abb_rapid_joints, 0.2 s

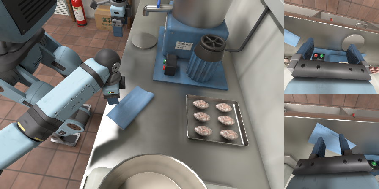R joints 43 48 -52 118 63 -102 42, 489 -267 71, 0 0 -100, -25 97 0, 42. L joints 74 23 -78 115 79 -102 89, 457 38 173, 0 0 -100, 0 100 0, 94. Torso joints 308. Camera 625 -619 576, -5 60 -80, 99 14 5
T_ROB_R: MoveAbsJ [42.8,47.7,-52.3,117.8,63.1,-102.5,42.2], vmax, fine, tool0;
T_ROB_R: g_MoveTo 41.6;
T_ROB_L: MoveAbsJ [74.2,22.9,-77.5,114.6,79.2,-101.5,89.0], vmax, fine, tool0;
T_ROB_L: g_MoveTo 94.0;
Set_torso [307.6];

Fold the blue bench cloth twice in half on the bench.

T_ROB_R: MoveAbsJ [41.8,49.7,-51.1,119.6,63.9,-102.3,56.0], vmax, fine, tool0;
T_ROB_L: MoveAbsJ [74.3,22.9,-77.5,114.6,79.2,-101.6,89.0], vmax, fine, tool0;
